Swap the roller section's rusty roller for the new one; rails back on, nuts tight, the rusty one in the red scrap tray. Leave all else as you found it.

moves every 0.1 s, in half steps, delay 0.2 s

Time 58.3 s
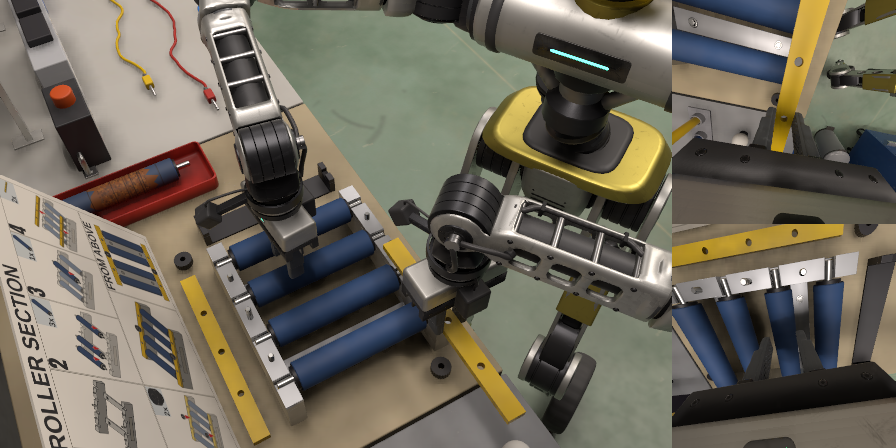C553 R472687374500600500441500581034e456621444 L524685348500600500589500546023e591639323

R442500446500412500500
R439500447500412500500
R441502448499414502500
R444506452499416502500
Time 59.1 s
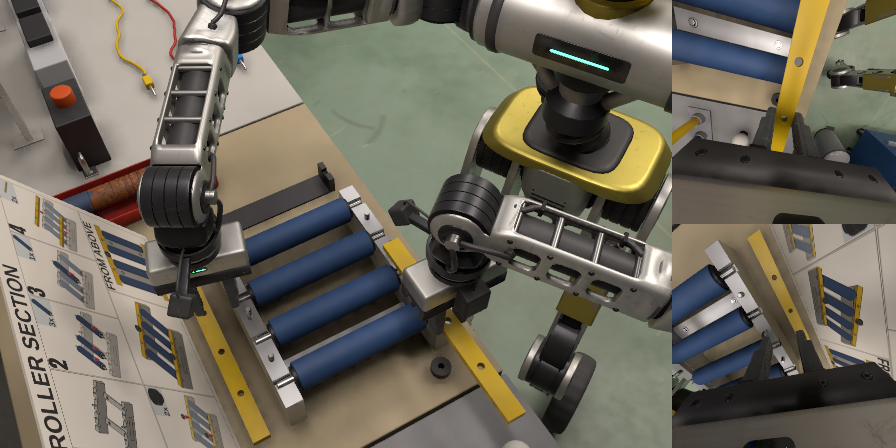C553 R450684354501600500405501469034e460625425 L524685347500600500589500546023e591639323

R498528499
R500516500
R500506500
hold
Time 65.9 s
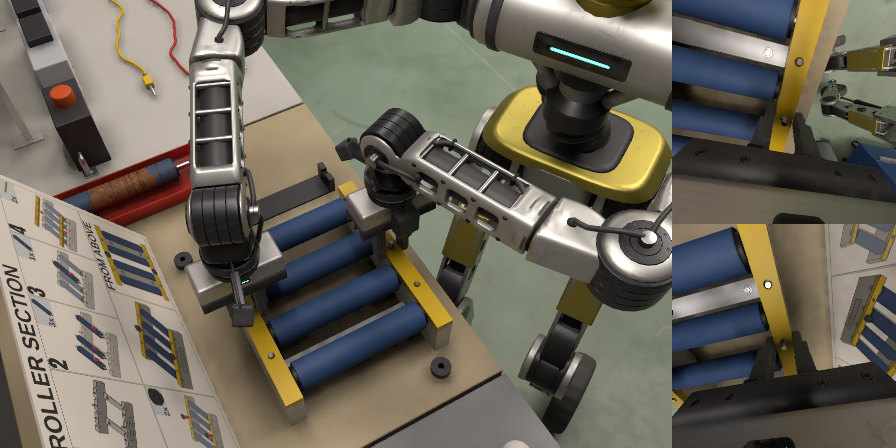C553 R459696358500600500411500454029e458628429 L508696383500600500589500546038e567644341

R500496500 L500496500
R500476500 L500476500
R496456504498500499504 L503454495500500500504
R474450530 L515448465
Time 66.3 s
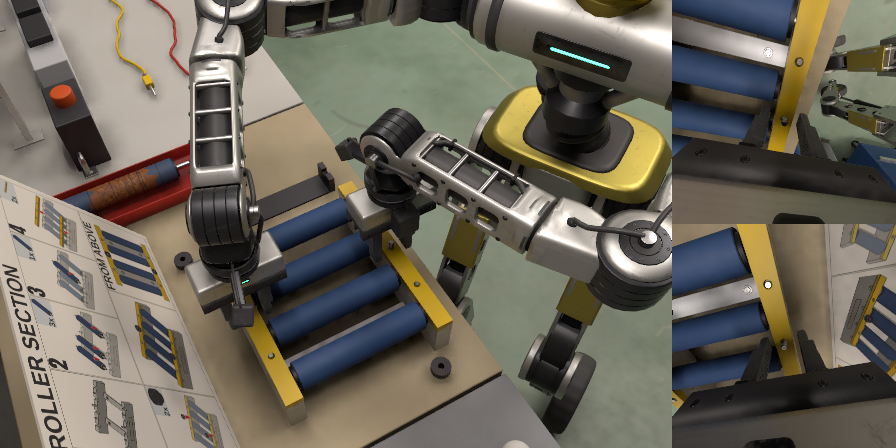C553 R459696358500600500411500454037e458628429 L508696383500600500589500546037e567644341

R449456557 L526454430
R430472574501498498500 L535474403
R420490585 L541492391
R415500590 L544502388
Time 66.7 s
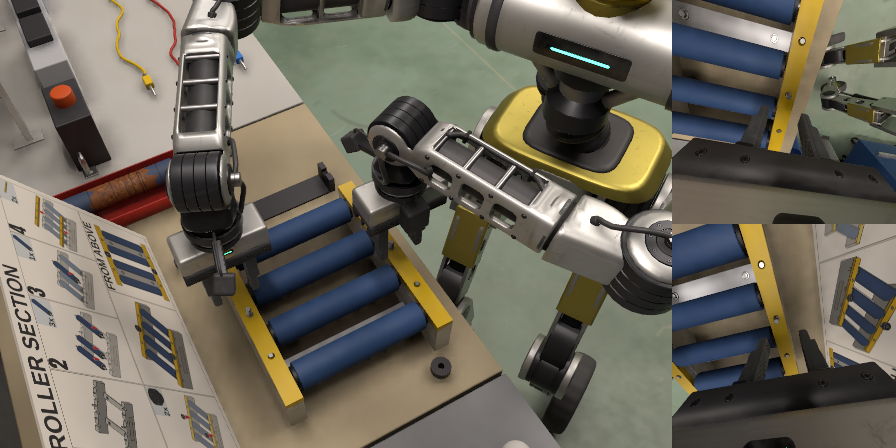C553 R456687362500600499411500454041e456624436 L510687378500600500589500546041e571640336

R419506587 L542506393
R432518574 L535518412
R450532556502500501500e501506534 L525530432
R472542529 L514540462e525512490
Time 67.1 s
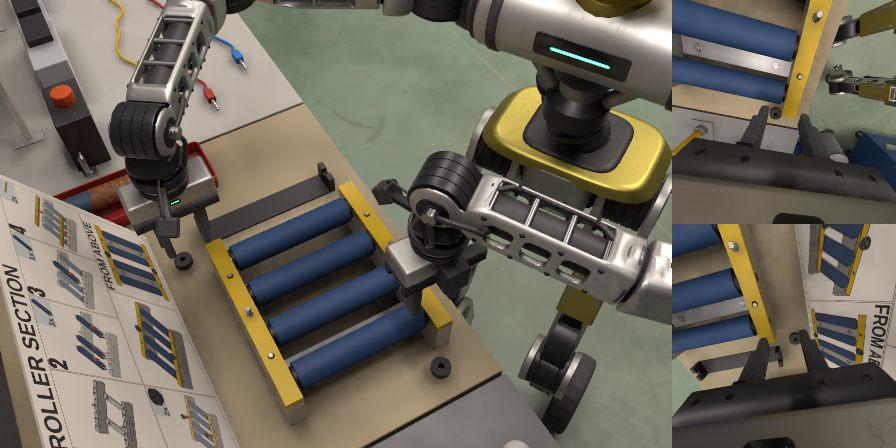C553 R436685382501600499411500454041e454626452 L520685352500600500589500546041e587640325

R491542509 L504544488
R500534500 L498534499
R500522500 L499522502
R500510500 L500508500
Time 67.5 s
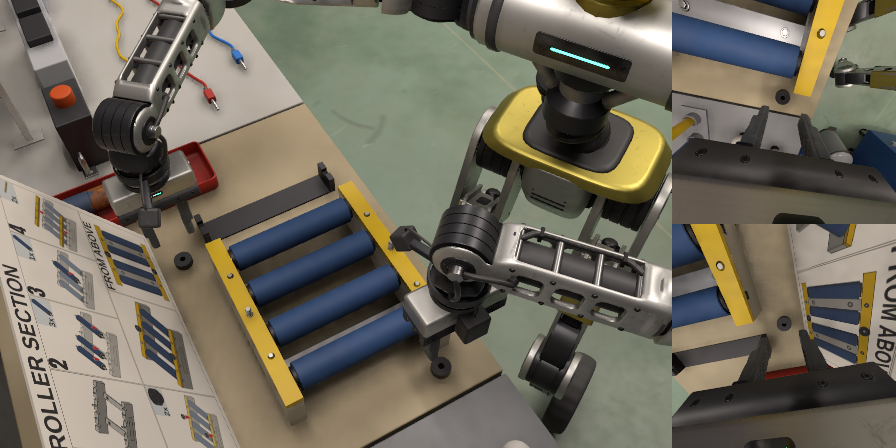C553 R429693390501600500411501454041e454628457 L524693343500600500589500546041e593643323

hold
hold
R502520501 L497522501
R501542503 L497544501
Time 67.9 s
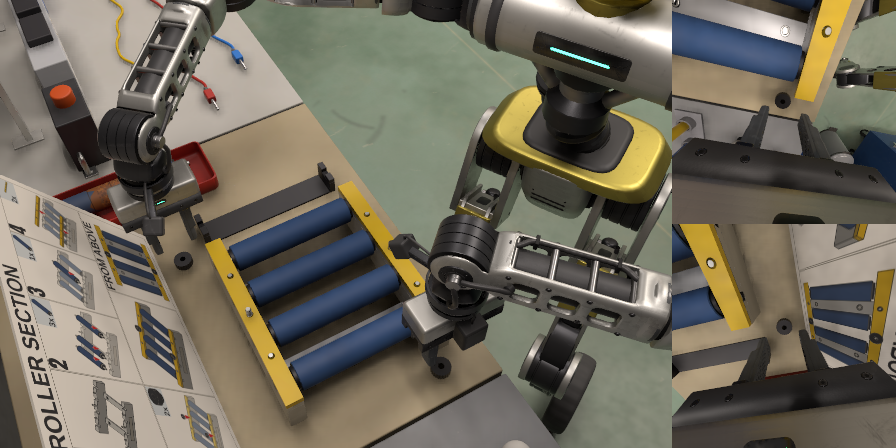C553 R429696390501600500411501454041e454629456 L524696343500600500589500546041e593645323

R499554502 L497554501
R500552500 L498550499
R502542501 L500542500
R502530501 L502532501
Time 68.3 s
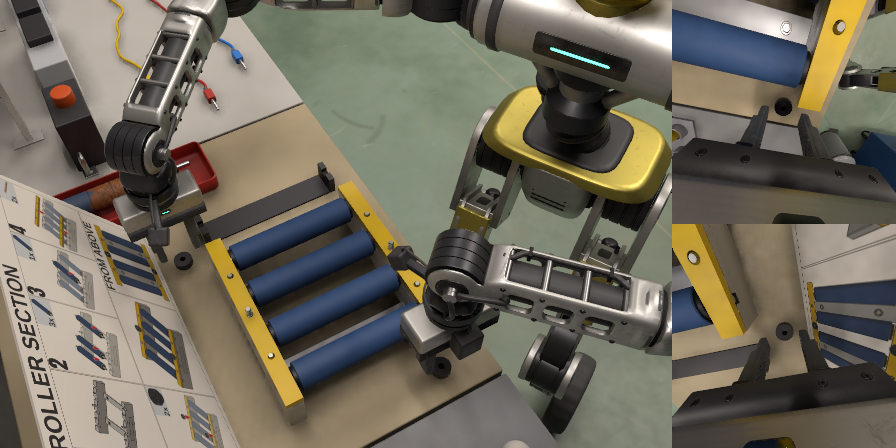C553 R429703390501600500411501454041e454631456 L523703343500600500589500546041e593648324

R500516500 L500516500
hold
hold
R500498500499500502478 L500500500500500500478
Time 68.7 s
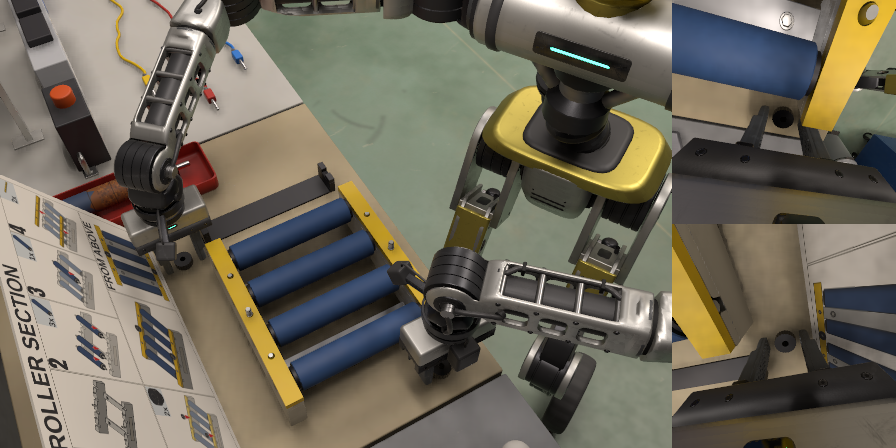C553 R429710390501600500411501454041e454634455 L523710343500600500589500546041e593652325

hold
R500500500
hold
hold
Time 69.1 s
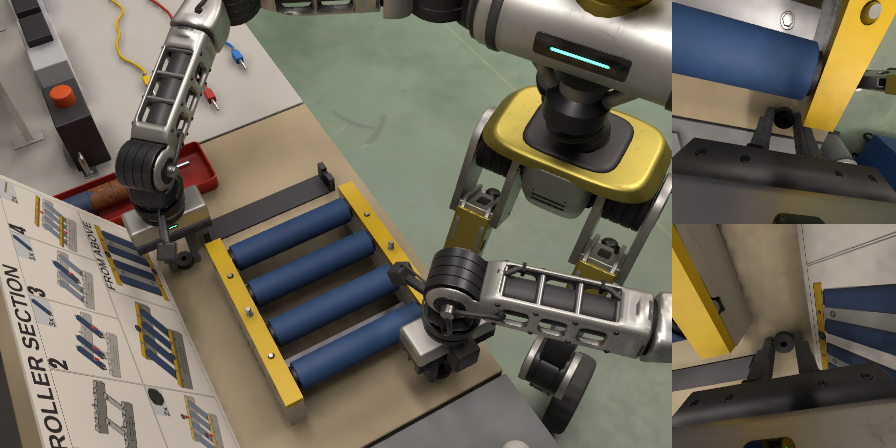C553 R429710390500600500411500454027e454634455 L523710343500600500589500546027e593652325

hold
R500478500500500500490 L500476500500500500490
R500452500 L500450500
R500426500 L498426499
R500414500501496498500 L497416501500494500500e496454494
R501416498501474498500 L499418502500460500500e496456496
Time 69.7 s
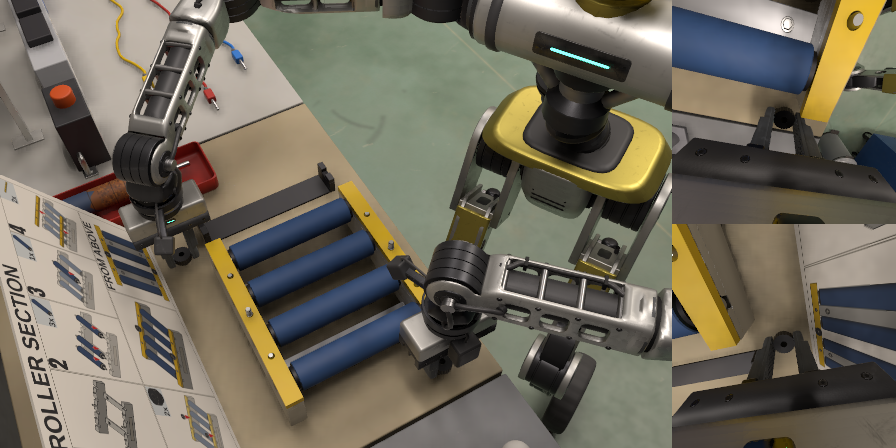C553 R429705390500600500411499453026e454632456 L523705343500600500589500546026e593650324

R504428496500450500500 L499430506500424500500e492466498
R519444480500436500500 L492448525500408500500
R534458463500432500500 L485460544500406500500
R545476451502432501500e500482460 L480476555500404500500
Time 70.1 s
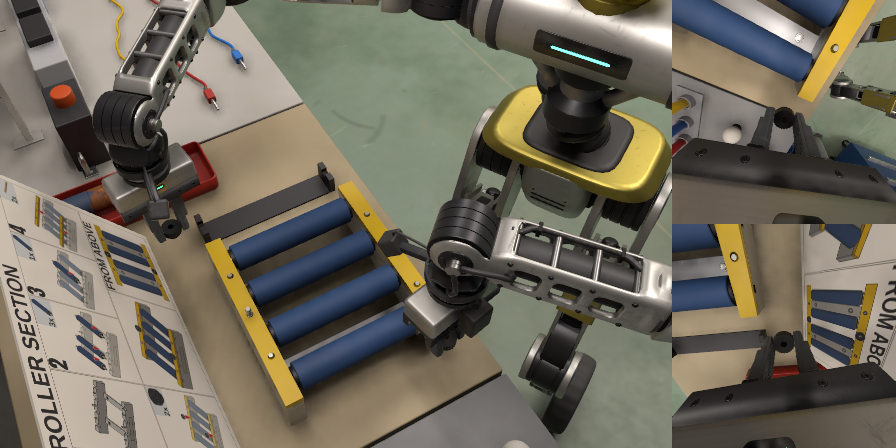C553 R430688390500600499422500438026e454627458 L523688344500600500572500569026e592641323

R549490446502434501500e500486455 L477490560500404500500
R551500443500434500500e502492452 L477498564500404500500
R548504444499432497500 L477502564502404501500
R547502445500432500500 L477502564502404501500
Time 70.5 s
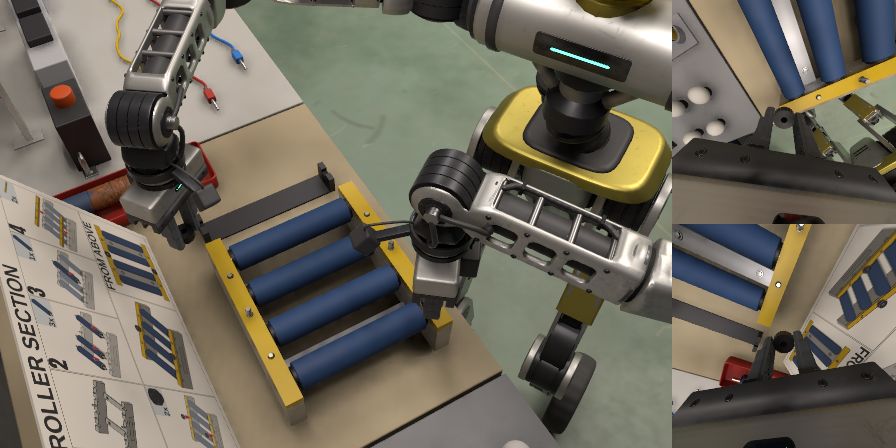C553 R437682382500600500456500410026e454625451 L519682353500600499518501598026e584639327

R547498445500434500500 L477500564502404501500e461498530
R551500447500434500500 L478500567500404500500e460478531
R548500448498434499500 L477500564500404500500e462480532
R543506454498442499500 L476506562500404500500e463496535
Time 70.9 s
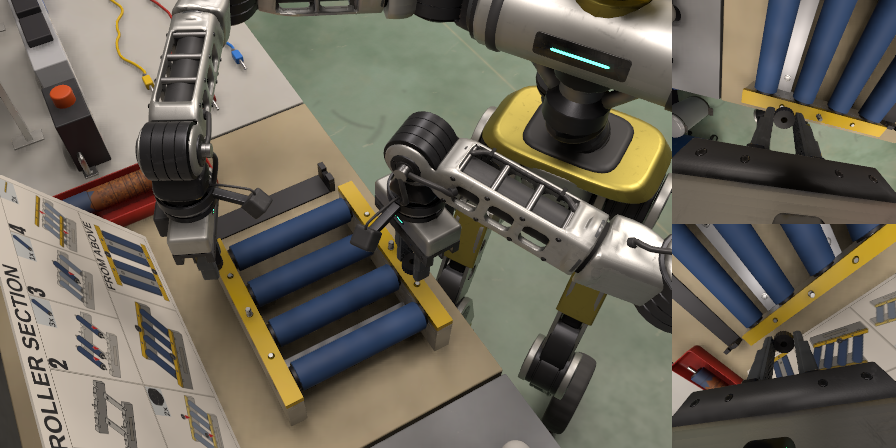C553 R449682368500600501512501401026e456624440 L514682369500600500442500582026e575640333

R534514463500452500500 L480512555502410501500e469508531
R519518480500472500500 L488518534502444501500
R507520495500490500500 L496520512500480500500
R500516500 L500516500
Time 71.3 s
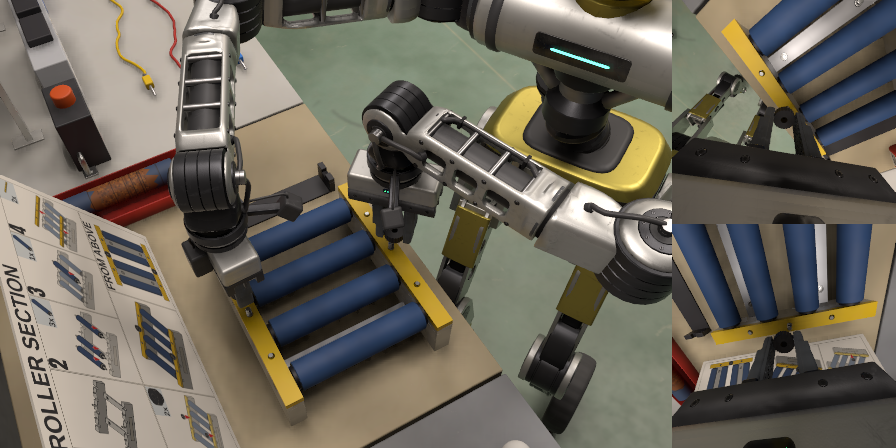C553 R459684359500600500553500415026e458625431 L509684382501600500403500525026e567638340

R500510500 L498510499
R500504500
R500502500
hold
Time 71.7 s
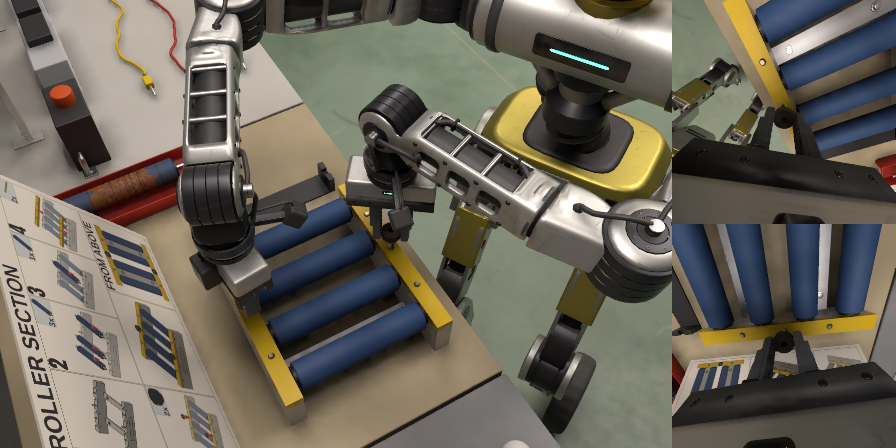C553 R459687358500600500556500417026e458626430 L508687383501600500401501517026e566640341

hold
R500506500500488500500 L503504499500488500500
R501510498500474500500 L503510499500474500500
R501512498500460500500 L501512498500460500500
R500510500500450500500 L500512500500450500500
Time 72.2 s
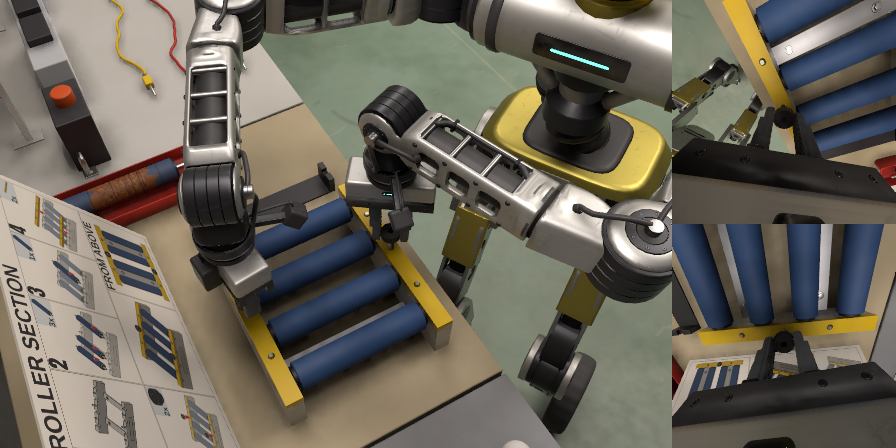C553 R459688358500600500559500419026e458627430 L508687383500600500401500513026e566640341

R500510500500446500500 L500512500499446502500
R500512500500446500500 L500510500499446502500
R500512500500446500500e500500500 L500510500500446500500
R500510500500452500500 L500510500500452500500
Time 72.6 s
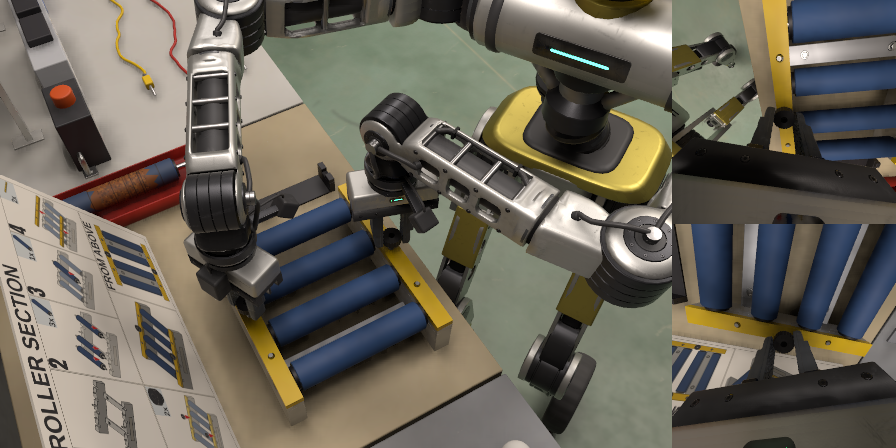C553 R459690358500600500580500440026e458628429 L508690383500600500401500484026e566643341

R500504500500470500500 L500506500500470500500
hold
hold
hold
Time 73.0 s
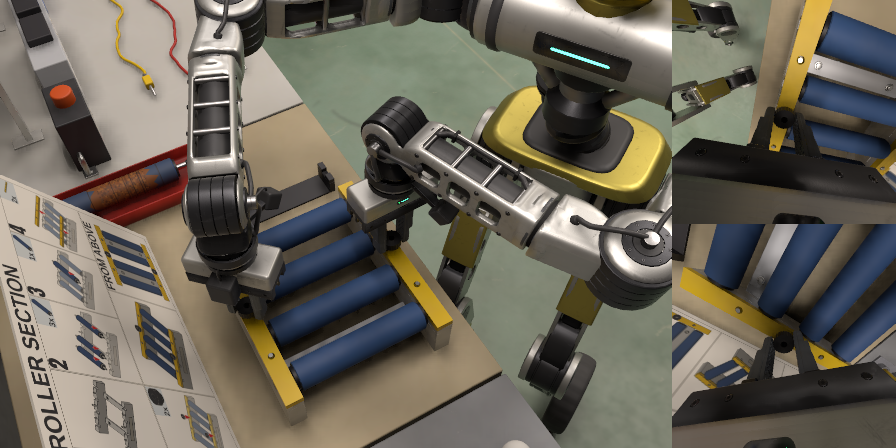C553 R459691358500600500596500473026e458628429 L508691383499600500414499449026e567644341

R500504500500546500500 L503504499500548500500
R500504500500594500500 L503504499500596500500e502488496
R500504500500616500500 L503504499498618499500
R500504500500620500500 L501504498498620499500
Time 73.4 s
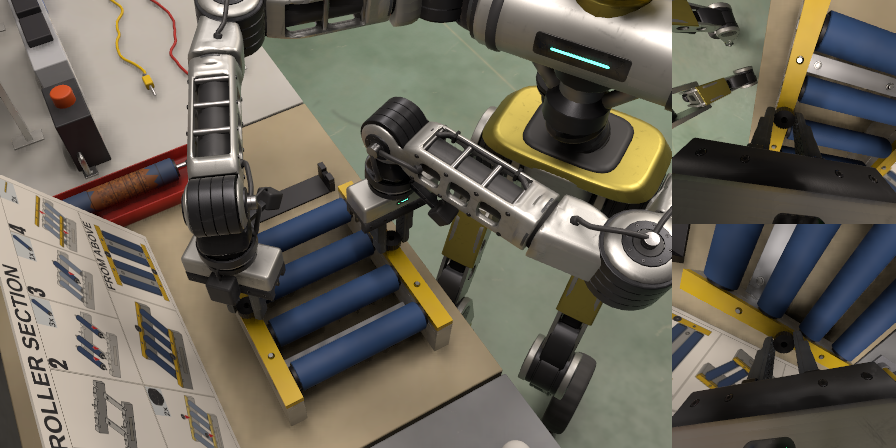C553 R459692358500600500592500462026e458628429 L508691383499600500409500459026e567644341

R500504500500620500500 L501504498500620500500
R500504500500618500500 L501504498500620500500
R502504501500618500500e501492498 L501504498498620499500
R502504501500620500500 L501504498498620499500
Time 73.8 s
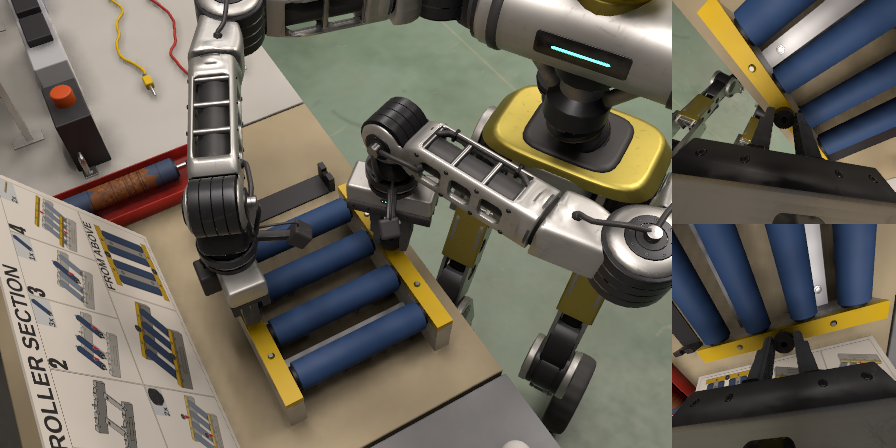C553 R459692358500600500542500409026e458628429 L508692383500600500406500533026e567642341

R502504501500620500500 L500504500500620500500
R500504500500620500500 L498504499498620499500e497488501
R500504500500618500500 L498504499498620499500e497486501
R500504500498618499500 L498504499500622500500e501492498
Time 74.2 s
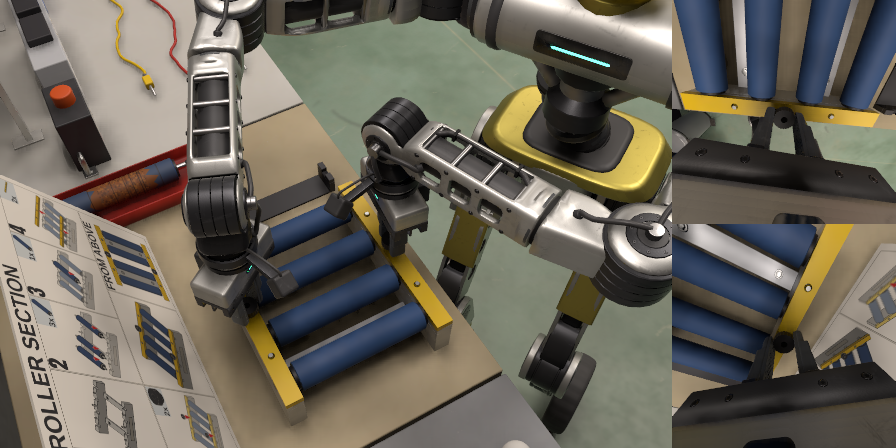C553 R459692358500600500457500410026e458627429 L508692383500600500464500593026e567641341

R500504500500620500500e502490501 L500504500500622500500
R500504500500620500500e502490496 L500504500500620500500
R500504500500620500500e501492498 L500504500500620500500
R500504500500620500500 L499504502500620500500
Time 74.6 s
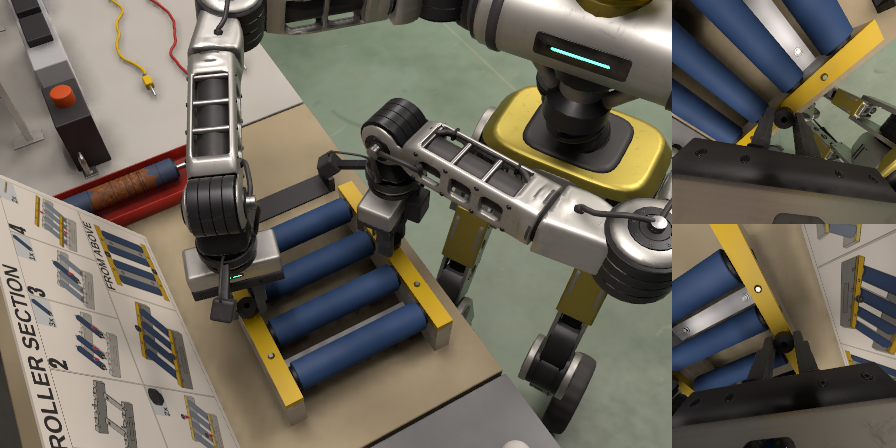C553 R459692358500600500401500485026e458626429 L508692383500600500558500581026e567639340

R500504500500618500500 L499504502500620500500
R500504500500618500500 L501504503500620500500
R500504500500620500500 L501504503500622500500
R500504500500620500500 L501504503500622500500
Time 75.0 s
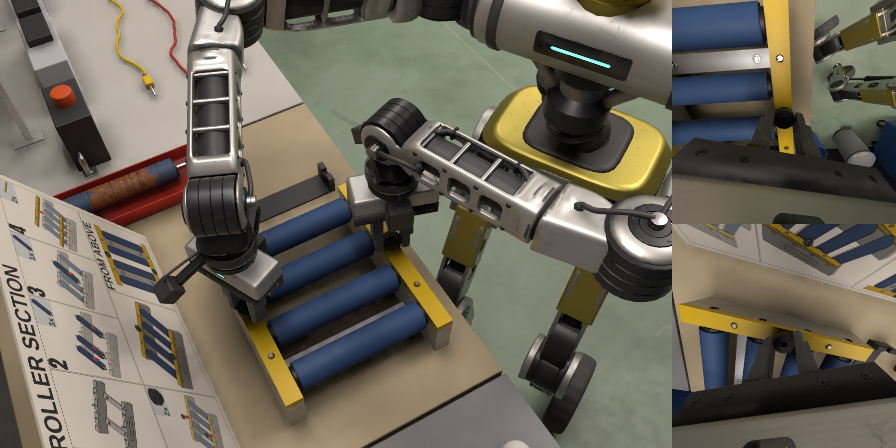C553 R459692358500600500425500566026e458624429 L508692383500600500600500508026e566638341

R500504500500620500500e504490497 L502504501500620500500e501494498
R500504500500618500500e504488497 L502504501500620500500e501492498
R500504500500618500500e502492496 L502504501500622500500e500496500
R500504500500620500500e501492498 L502504501500622500500e500498500
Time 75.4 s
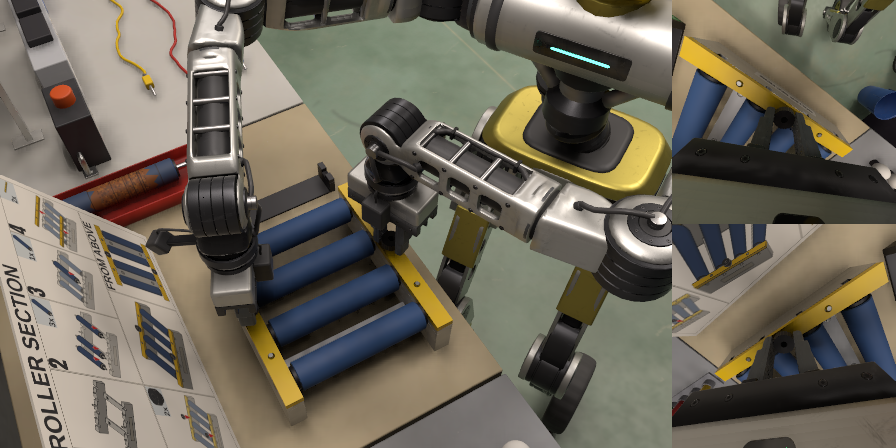C553 R459692358500600500491500600026e459623429 L508692383500600500577500436026e566637340

R500504500500620500500 L502504501500620500500e500498500
R500504500500604500514 L502504501500604500514
R500504500500522500512 L502504501500522500513
R500502500500432500500 L502502501500434500500
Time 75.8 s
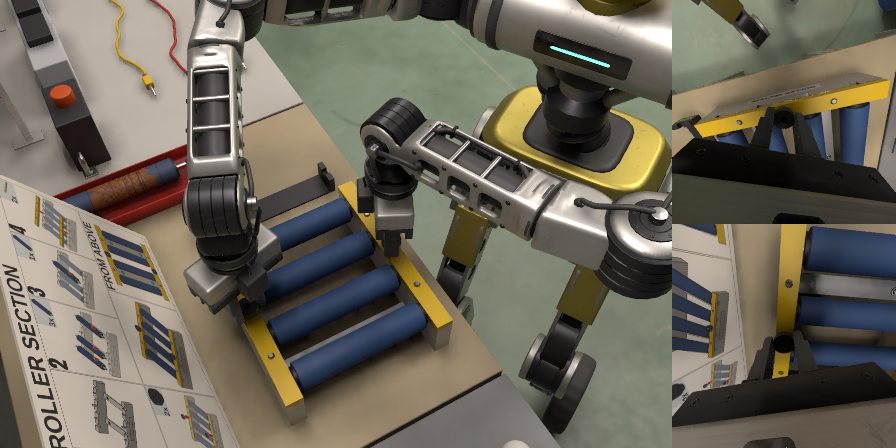C553 R459692358500600500578500563026e459621428 L508692383500600500490500401026e566636341

R500498500500388500500 L500498500500390500500
R500498500500380500500 L500500500500380500500e500498500
R499500502500380500500 L498500499500380500500e500496500
R499500502500380500500 L500500500500380500500
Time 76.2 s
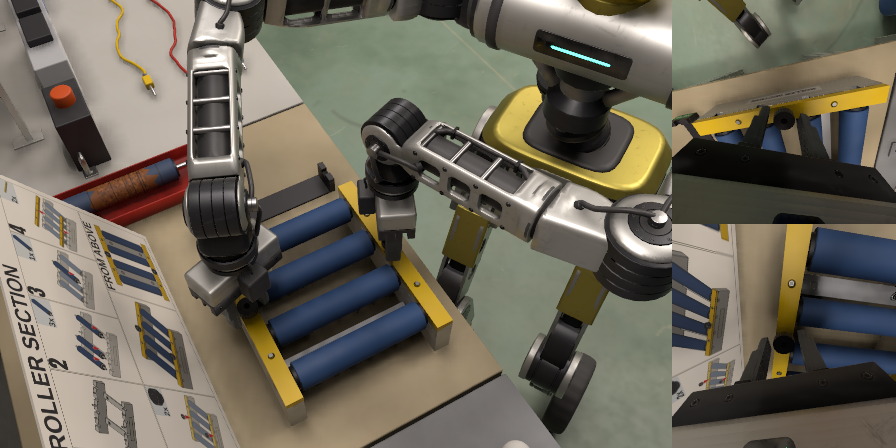C553 R459692358500600500567500574038e459622428 L508692383500600500504500400039e567637341

R500500500500380500500 L500500500500380500500
R500500500500380500500 L500500500500380500500
R500500500500380500500 L500500500500378500500e500500500
R500500500500380500500e500500500 L500500500500380500500e500498500
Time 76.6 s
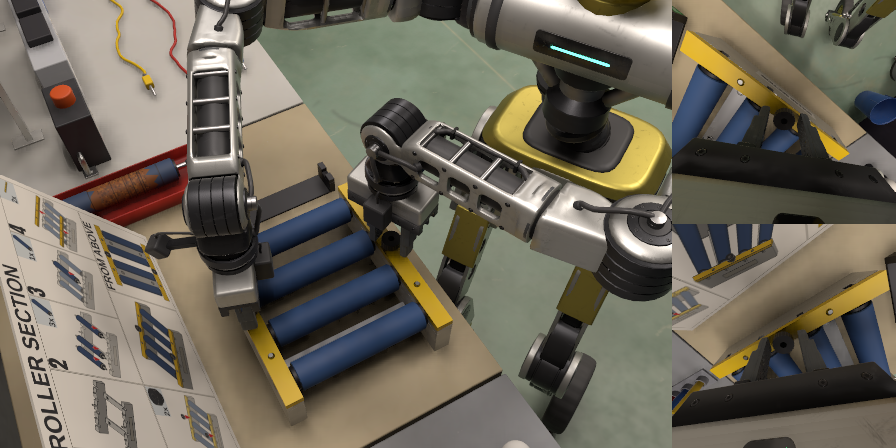C553 R459692358500600500484500599038e458624429 L508692383500600500581500441039e566638341

R500500500500380500500 L500498500500380500500
R500500500500380500500 L500500500500380500500
R500500500500380500500 L500500500500380500500e500502500
R500500500500380500500 L500500500500380500500
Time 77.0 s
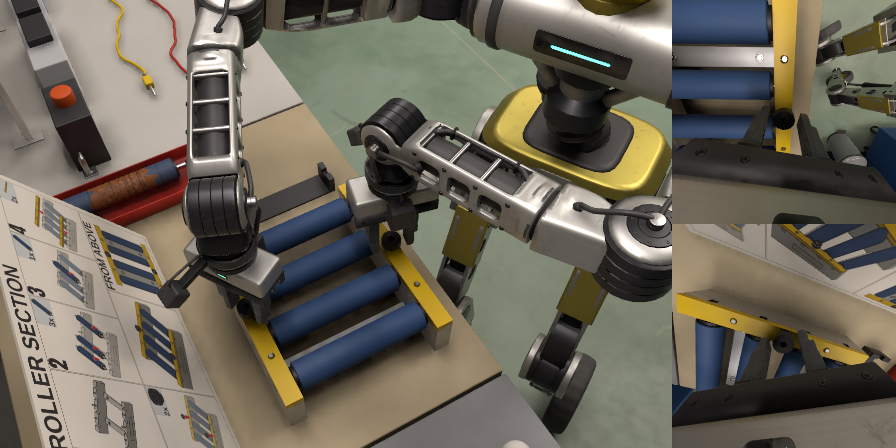C553 R459692358500600500413500550038e458625429 L508692383500600500597500526039e566638341

R500500500500378500500 L500500500500380500500
R500500500500378500500 L500500500500380500500
R500498500500380500500 L500500500500380500500e500502500
R500500500500380500500e500498500 L500500500500378500500e501500498
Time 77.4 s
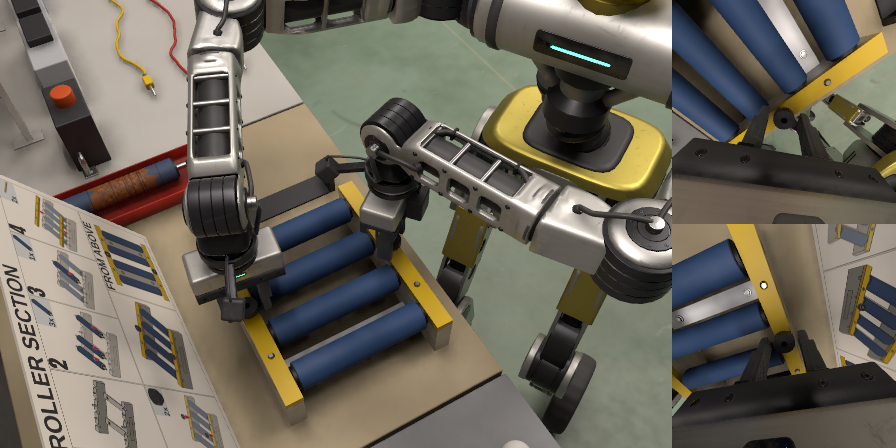C553 R459692358500600500412500453038e458627429 L508692383500600500530500596039e566639341

R500500500500380500500 L500498500500378500500e500504500
R500498500500380500500 L500498500500380500500e499508502
R500500500500380500500 L500500500500380500500e499508502
R500500500500380500500 L500500500500380500500e503506499
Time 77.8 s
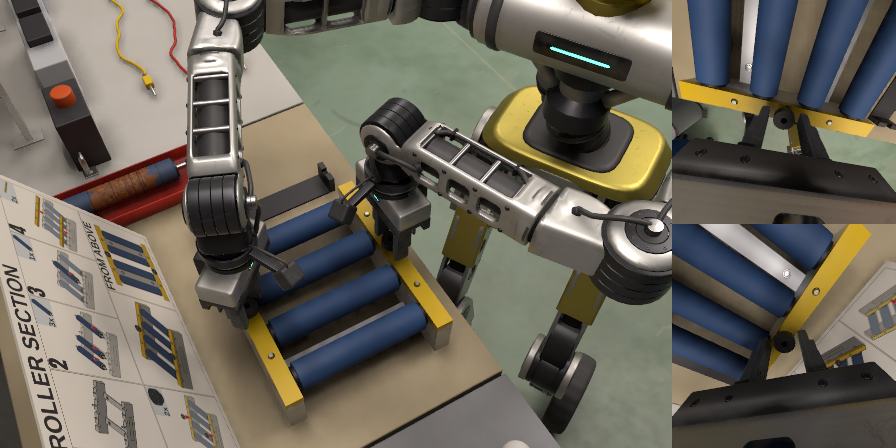C553 R459692358500600500471500404038e458627429 L508692383500600500453500588039e566640341

R500500500502380501500 L500500500500380500500e503508499
R500500500502388501481 L500500500500388500481e503508499
R500500500500430500500 L500500500500430500500
R499500502500484500500 L500500500500484500500
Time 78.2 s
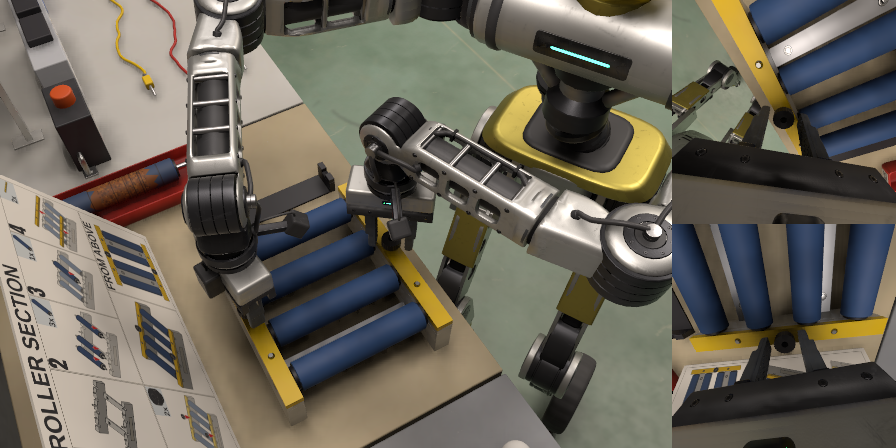C553 R459692358500600500556500417038e458628429 L508691383500600500402500519039e566642341

R499500502500546500500 L500500500499546502500
R499500502500594500500 L500500500500594500500
R499500502500618500491 L500500500500616500500
R497500501500622500500 L500500500500620500490
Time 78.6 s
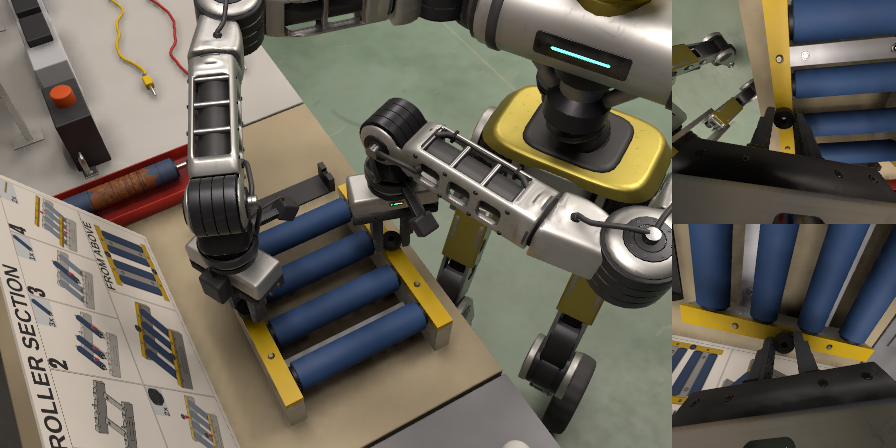C553 R460692358500600500577500436026e458628429 L508692383500600500400500491027e567642341

R497500501500622500500 L500500500500620500500e498488499
R497500501500622500500e502490501 L502500501500620500500e501486498
R498500504500622500500 L502500501500622500500e501490498
R498500504500622500500 L502500501500622500500e501494498
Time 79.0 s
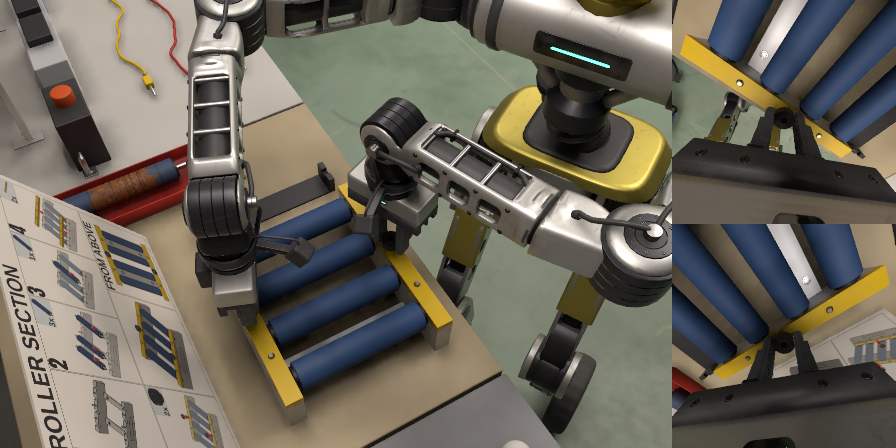C553 R460692358500600500500500400026e458628429 L508692383500600500429500571026e566641341

R498500504500622500500 L502500501500620500500e501496498
R498500504500622500500 L502500501500620500500e501496498
R498500504500622500500 L502500501500620500500e501494498
R498500504500622500500 L502500501500620500500e501492498
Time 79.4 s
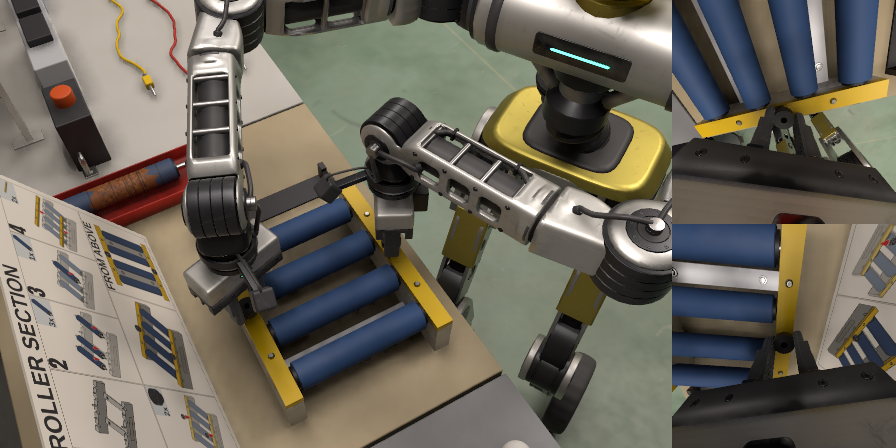C553 R460692357500600500430500429026e458626429 L508692383500600500501500600026e566639341

R498500504500622500500 L502500501500620500500
R500500504502622501500e501488498 L502500501500620500500
R500500504502622501500e501488498 L501500498500620500500
R500500504500622500500e501490498 L501500498500622500500
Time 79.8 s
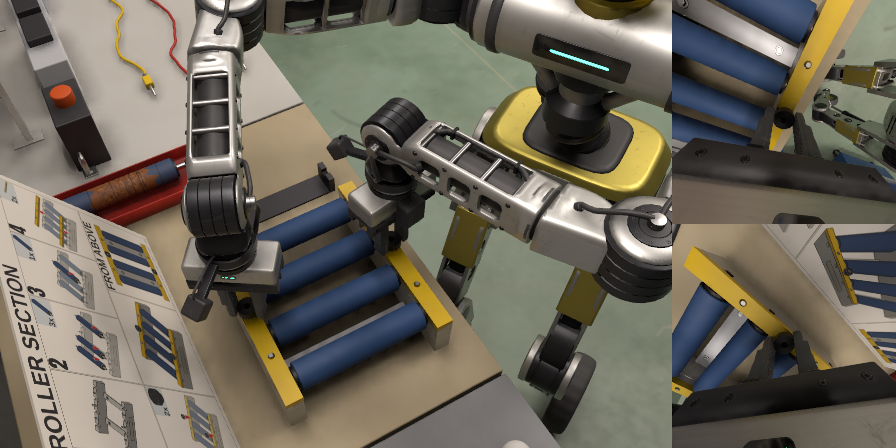C553 R459692357500600499401500510026e458626429 L508692383500600500578500562026e566638340

R500500504501622498500 L500500500500620500500
R500500504501622498500 L500500500500620500500
R501500503501622498500 L500500500500620500500
R501500503501622498500 L500500500500620500500
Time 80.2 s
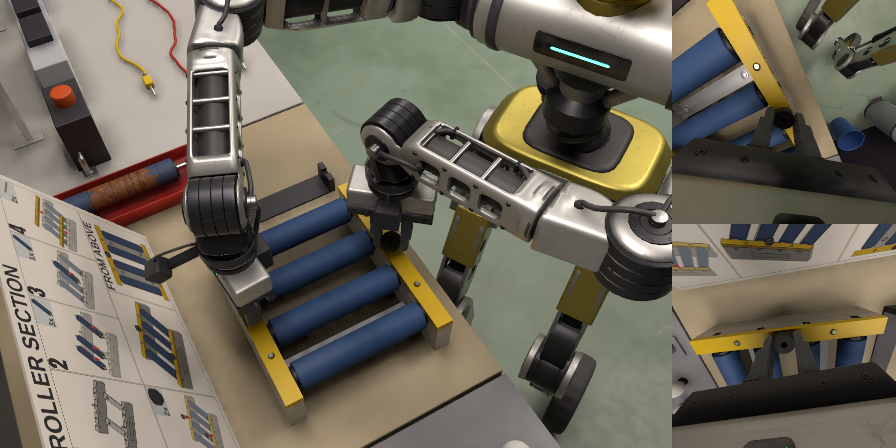C553 R459692357500600499455501589026e459624429 L508692383500600500594500467026e566637340

R501500503500622500500e504488497 L500500500500620500500
R501500503500622500500 L500500500500620500500e500494500
R501500503501622498500 L500500500500620500500e500492500
R501500503500612500500 L500500500500614500500e500494500
